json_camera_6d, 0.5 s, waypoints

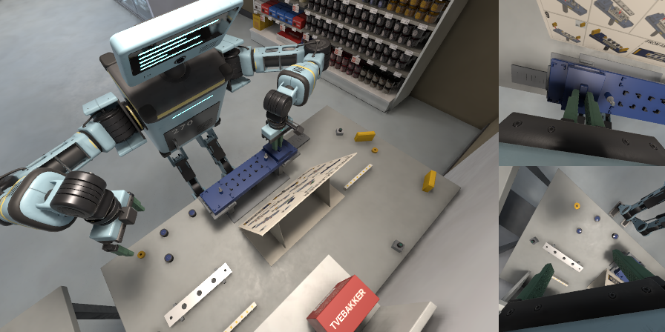R -307 169 604, 7 55 83, -3 -83 55, 110. L 108 -80 885, 9 56 82, -77 57 -30, 13. Base. Camera 887, -7 -56 -83
{"right": {"position": [-0.307, 0.169, 0.604], "rotation": [-0.997, 0.059, 0.043, -0.025, -0.832, 0.555], "gripper": 0.110}, "left": {"position": [0.108, -0.080, 0.885], "rotation": [0.636, 0.602, -0.482, -0.766, 0.566, -0.305], "gripper": 0.013}, "base": [0.000, 0.000, 0.000]}

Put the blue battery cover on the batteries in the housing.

{"right": {"position": [-0.306, 0.170, 0.604], "rotation": [-0.997, 0.058, 0.042, -0.025, -0.832, 0.554], "gripper": 0.110}, "left": {"position": [0.108, -0.079, 0.889], "rotation": [0.636, 0.610, -0.473, -0.768, 0.564, -0.304], "gripper": 0.000}, "base": [0.000, 0.000, 0.000]}
